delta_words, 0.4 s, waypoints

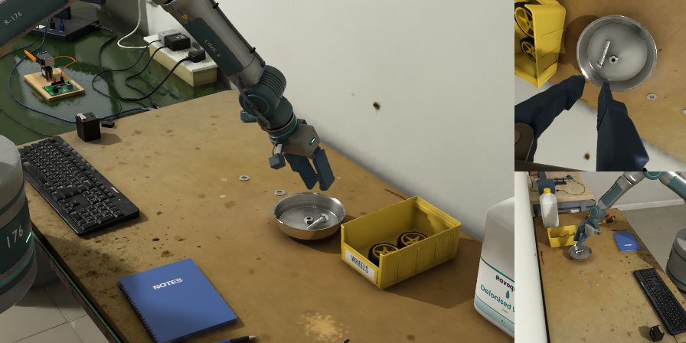R 111 869 1528, 42 89 19, -72 20 66, 26. Camera 975, 0 49 87, 100 0 0

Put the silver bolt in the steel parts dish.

R left 38 up 46 near 10 tipaway 0 open 64
